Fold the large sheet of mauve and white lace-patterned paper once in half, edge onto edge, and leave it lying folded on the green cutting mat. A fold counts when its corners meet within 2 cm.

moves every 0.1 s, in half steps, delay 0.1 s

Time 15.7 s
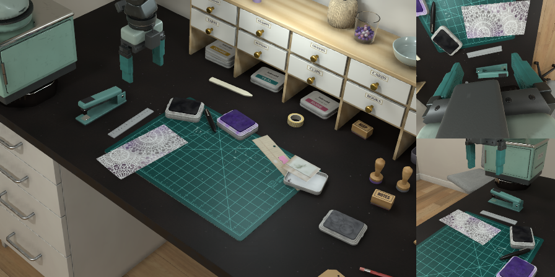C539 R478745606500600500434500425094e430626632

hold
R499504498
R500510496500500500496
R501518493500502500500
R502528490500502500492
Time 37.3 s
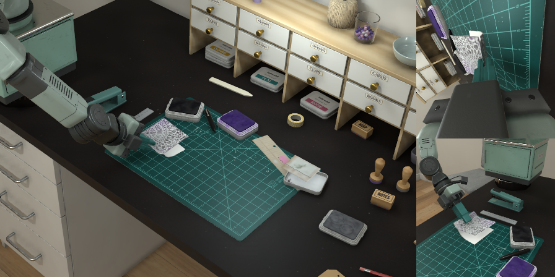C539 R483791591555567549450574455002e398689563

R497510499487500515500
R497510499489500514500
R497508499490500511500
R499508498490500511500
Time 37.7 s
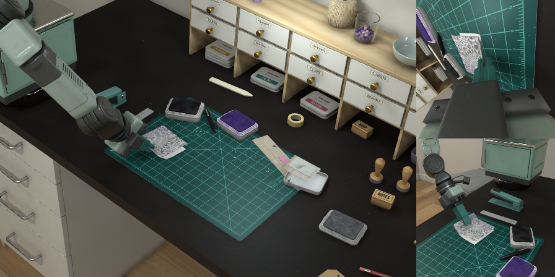C539 R482793590548577543443564449002e407682566

R500506500490500511500
R500506500491500509500
R499504498495500507500
R500502500496500506500
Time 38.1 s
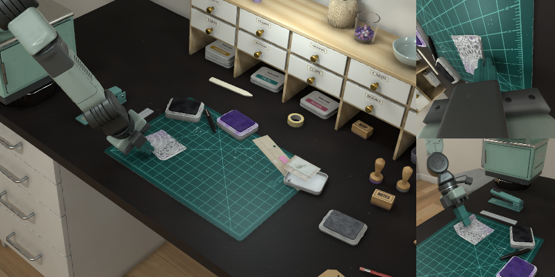C539 R482794590542583537438556445002e414677570

R500502500
hold
hold
hold
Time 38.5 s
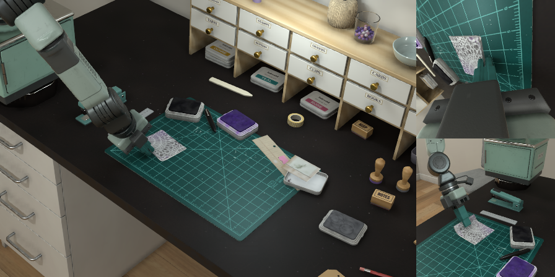C539 R482795590540585536437553444002e416676571

R500498500
R500494500501500497500
R502488499503500496500
R500484500505500493500
R501480502507500492500
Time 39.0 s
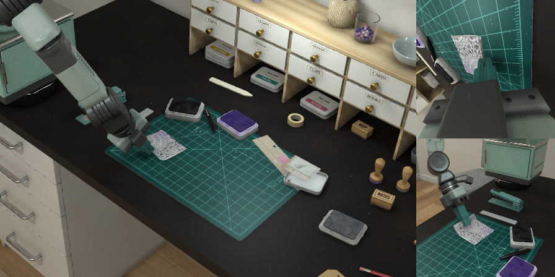C539 R482794590541584536438555444002e415675570

R501476502509500491500
R503474501510500489500
R503472501513500485500
R504470503513500485500
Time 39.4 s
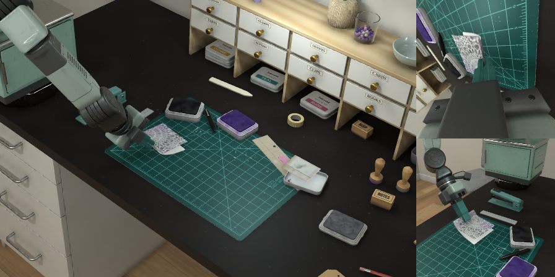C539 R483789590547578541442562448002e408676568

R504470503513500485500
R504472505513500485500
R504472505513500485500
R504474505512500488500
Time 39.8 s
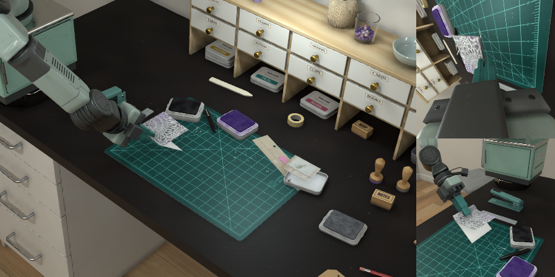C539 R483782591555568549449573455002e398680565

R504474503512500488500
R504478503508500489500
R504482503507500492500
R504488503506500495500
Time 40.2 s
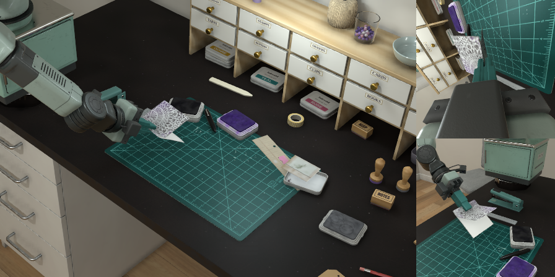C539 R484777591560559553456581460002e392684563

R503492501503500496500
R501496502501500497500
hold
hold
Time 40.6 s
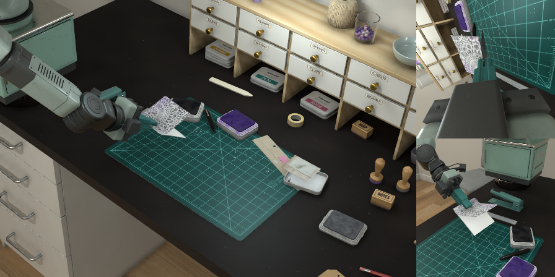C539 R485775592562556555458583463002e390685563

hold
R500498500504502503500
R500496500504504505500
R500494500508506507500
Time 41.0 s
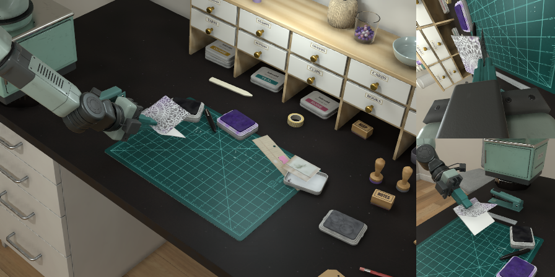C539 R485774592562556555457583464002e390685563

R500494500511510508500
R500492500514512511500
R500490500518514514500
R503488501521518516500
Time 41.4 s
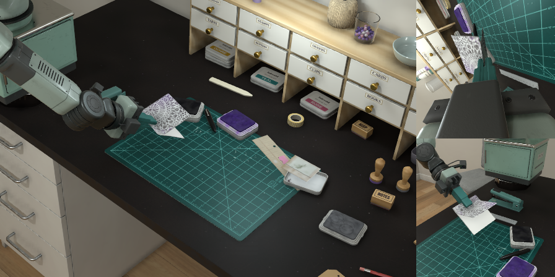C539 R485773592562556555448582475002e391682563

R503488501522520518500
R503488501524520517500
R501488502524520517500
R501488502527520518500
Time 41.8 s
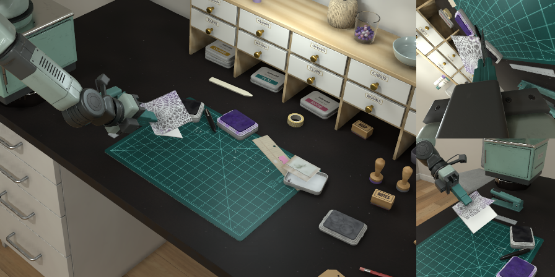C539 R485770592563555556436577497002e393679564

R502490504526518517500
R504492503526518517500
R504496505527520518500
R504498503526518517500
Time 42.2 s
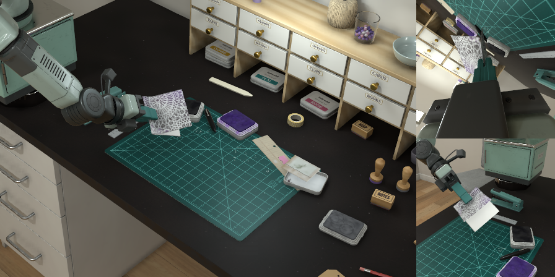C539 R486768593564552557427566521002e395676565

R504498503526518517500
R504498503526518517500
R504498503526518517500
R505500502527518518500
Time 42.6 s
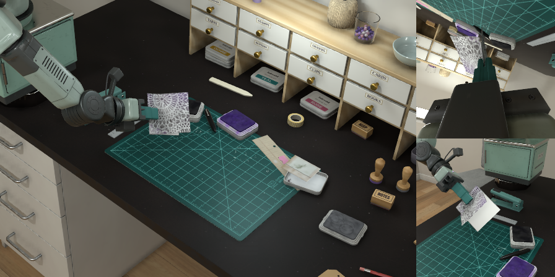C539 R486768594565549558424549543002e397676566

R506500504527516518500
R504500505527516516500
R504500505527518516500
R504500505528518518500
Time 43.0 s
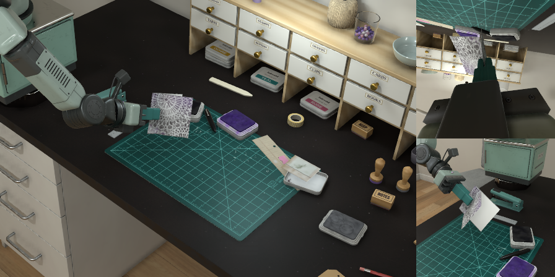C539 R487768594566546559426529560002e400676566

R504500505528516518500
R504500505527514516500
R504500505528516518500
R504500505528516518500
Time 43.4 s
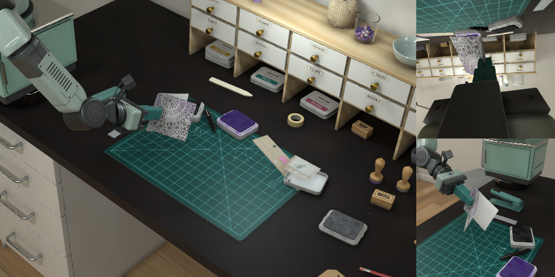C539 R489768595568542561432506573002e402677566

R504500505528514518500
R504500503528514518500
R504500503528514518500
R504500505528514518500
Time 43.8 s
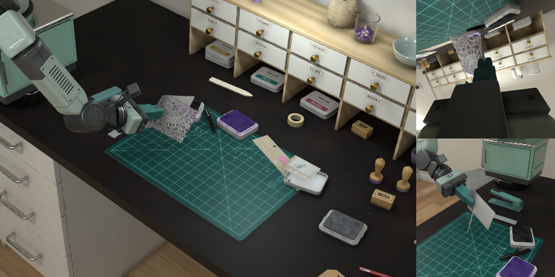C539 R489768596569538561441480578002e404677567

R504498505528512518500
R504498505529512519500
R504500503529512519500
R504500503528512518500
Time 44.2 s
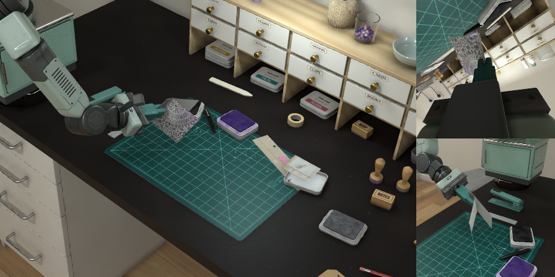C539 R490767597570535563453456576002e407678567

R504500505528512518500
R504502505529512519500
R504504503527512520500
R504504503527512520500
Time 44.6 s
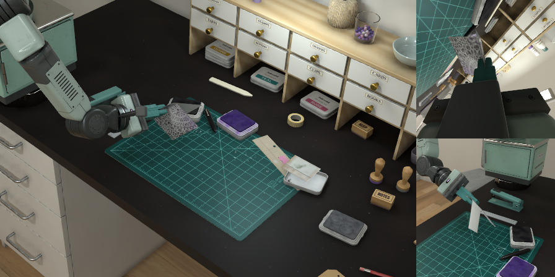C539 R491768598571531564467434568002e409679567

R504504503527512520500
R502506504529510519500
R504506503529510519500
R504506503527510520500
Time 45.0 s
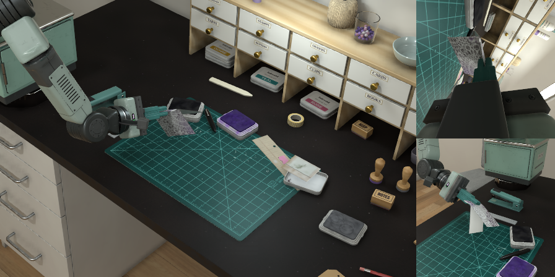C539 R492769598571528564484418554002e411680568

R502508504528510522500
R501508502528510522500
R503508501528510522500
R501508502523508520500
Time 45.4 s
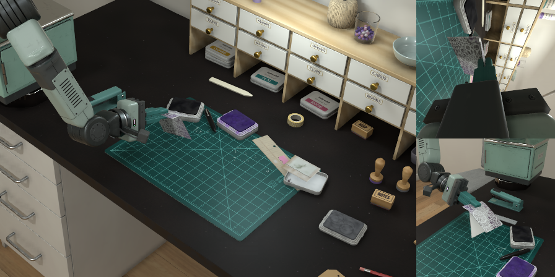C539 R492771599572526564502407536002e414682568

R501508502519508517500
R502506499518506514500
R502506499514504511500
R500506500511504508500
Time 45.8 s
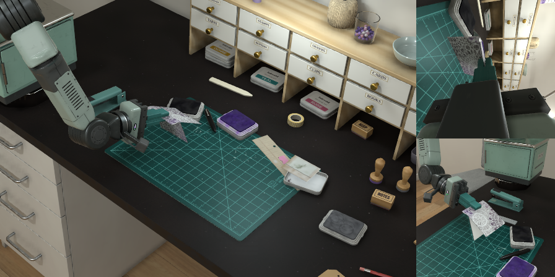C539 R493772599572526565515404522002e416683569

R498504501508504507500
hold
hold
hold
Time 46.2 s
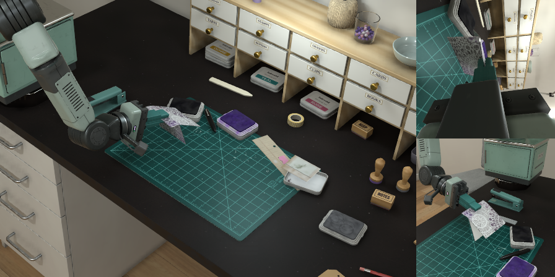C539 R493773599572526564519403517002e416684569

R500502500
R500504500
R500506500
R500506500
R500508500
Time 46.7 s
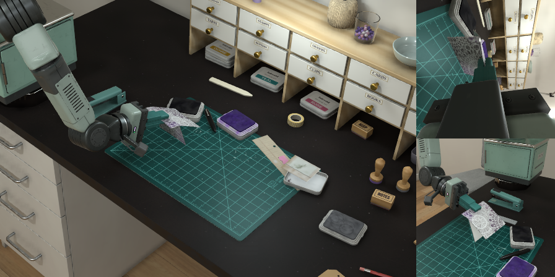C539 R493774599572526564519403517002e417684569

R499510498
R496510497
R496510497
R496512497
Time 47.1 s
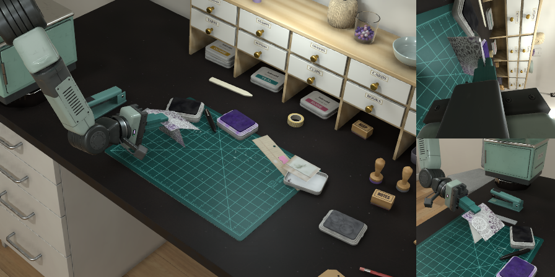C539 R492776598572526564519403517002e417686568

R495512494499500503500
R491512491
R491510491497500504500
R491512491495500504500
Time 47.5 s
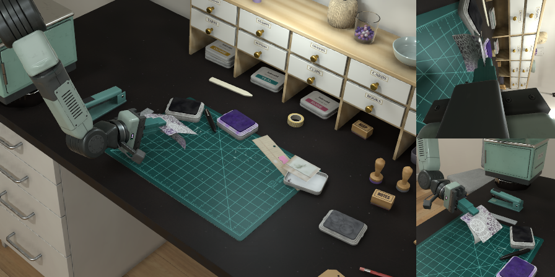C539 R491778597572527564520404518002e417688568

R489512492495500507500
R489510492495500507500
R489512492495500507500
R489514492493500508500
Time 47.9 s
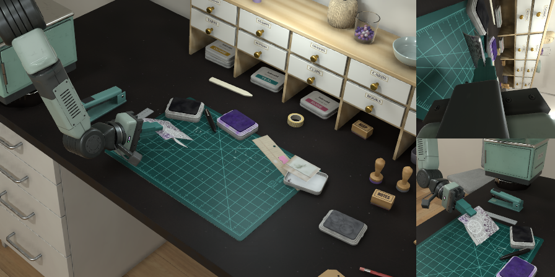C539 R489781595570533563525406522002e417686568

R489514492492500511500
R491514491490500511500
R492514493488500512500
R493514495489500514500
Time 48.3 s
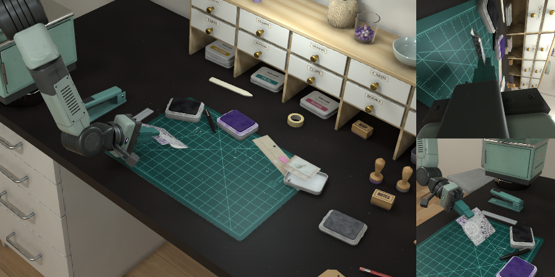C539 R486784593568542560532409528002e418684569

R492516493487500515500
R492516493487500515500
R494516492487500515500
R494514492486500513500
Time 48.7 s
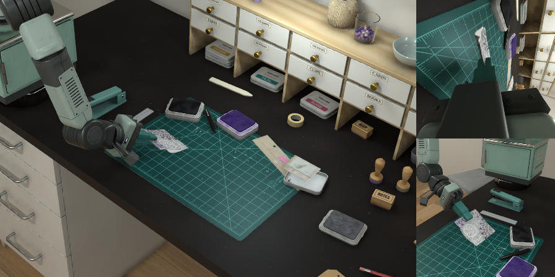C539 R485787592562555556541416536002e421680572

R495512494486500513500
R494512496487500515500
R496514497487500515500
R496514497487500515500
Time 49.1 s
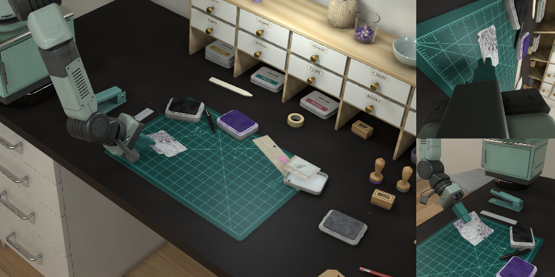C539 R483790590556566550549425544002e425675575

R496512497487500515500
R496510497487500515500
R496510497489500514500
R499508498490500511500
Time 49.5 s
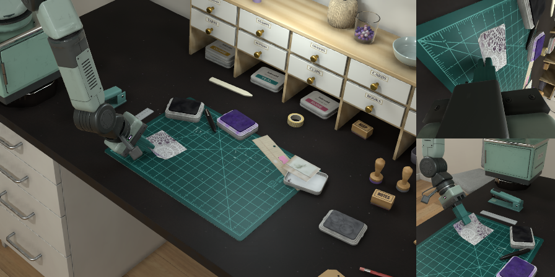C539 R483793590548576543557435551002e429672579

R499506498490500511500
R499506498490500511500
R500506500493500508500
R500504500495500507500
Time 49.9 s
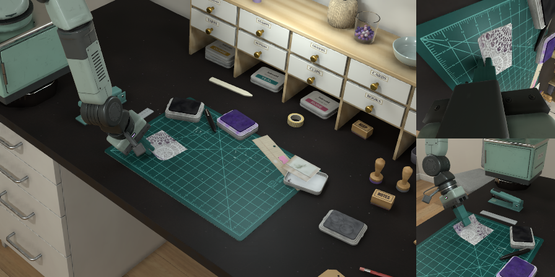C539 R483794590542582538562443555002e434669583

R498502501495500504500
R498502501497500504500
hold
hold
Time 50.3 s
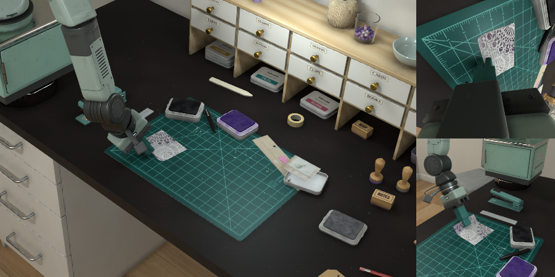C539 R482795590540585536563447556002e436668585

R500500500501500497500
R500500500504500494500
R501500502509500491500
R503498501512500488500
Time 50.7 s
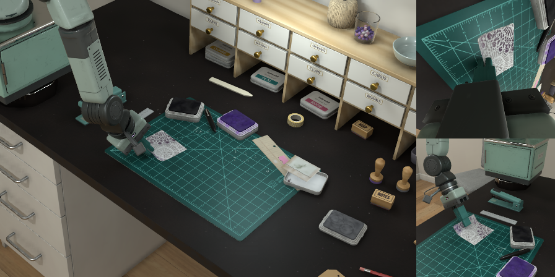C539 R482795590542583537562444555002e435669584

R502498499515500484500
R500498500516500481500
R500498500517500481500e459536464
R500498500517500481500e461538465
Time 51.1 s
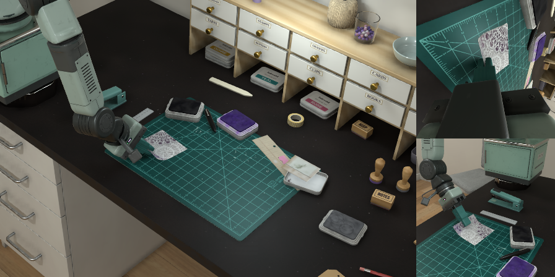C539 R483794590551573546554431548002e429674578

R499500498516500481500
R500500500512500483500
R500498500510500489500
R500498500507500492514
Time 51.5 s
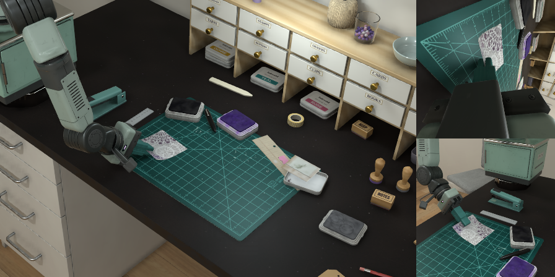C539 R483794590560560553545420540002e422682572

R500498500503500496506
R501498502502500499506
R500500500
R503496501500500500508
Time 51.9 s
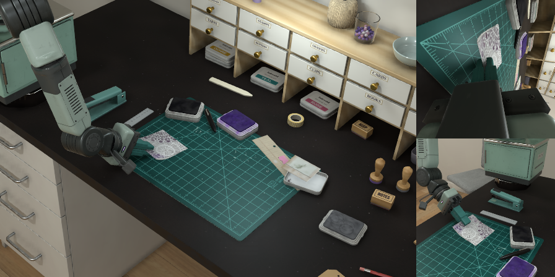C539 R483793590561557555543418538008e421683571

R501496502
R502496504500500500504
R504496503
R504496503500500500504
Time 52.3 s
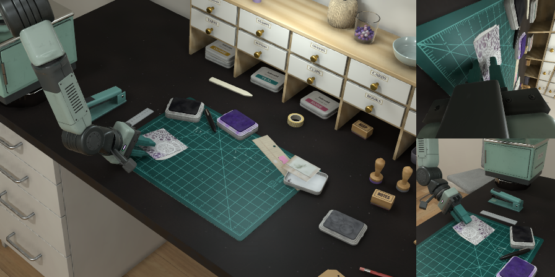C539 R483792590561557555543418538018e421683571

R503496501
R503496501
hold
hold
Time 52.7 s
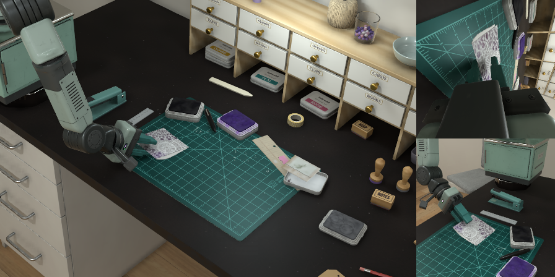C539 R484792591561557555543418538022e421682571

hold
hold
hold
R500498500498500501504
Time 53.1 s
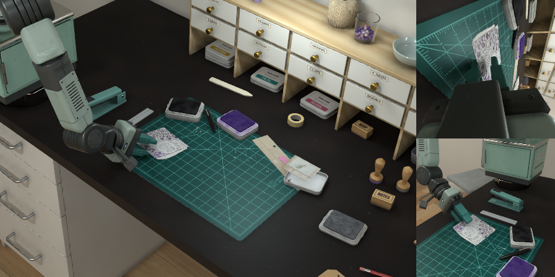C539 R484792591561557555543418538022e421682571

R500496500498500501508
R497496499
R495498498499500503504
R494498496497500504500
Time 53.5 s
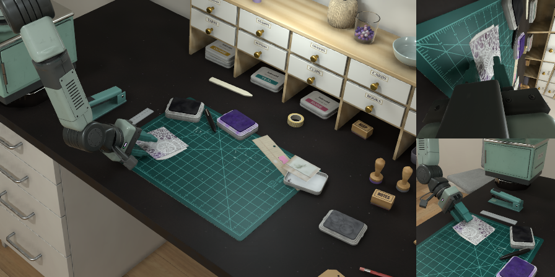C539 R483791590561558554543419539034e421681571

R496496495495500504504
R495496494495500504500
R492496493495500504504
R491498491496500506500
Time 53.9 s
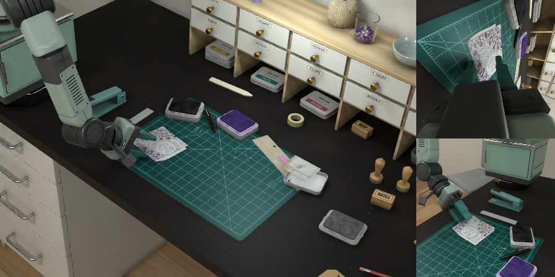C539 R482790589559562552546421541042e422678572

R491498491496500506504
R492498493495500504500
R492498493495500504504
R492498493495500504500
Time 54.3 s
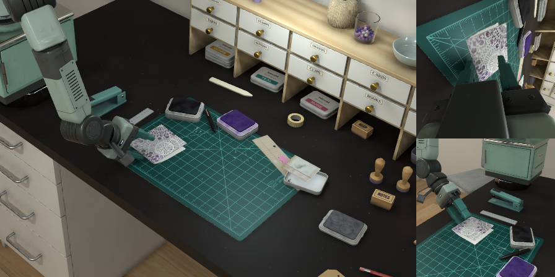C539 R480790588557565550549424544050e422676574

R493498495495500504500
R492500493495500504500
R492500493497500504500
R492500493497500504500
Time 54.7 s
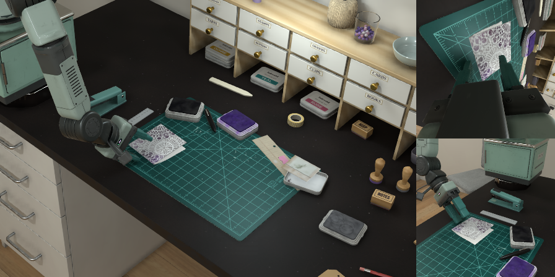C539 R479790586554569548551427546050e423673575

R493500495497500504500
hold
R497500499
hold
hold
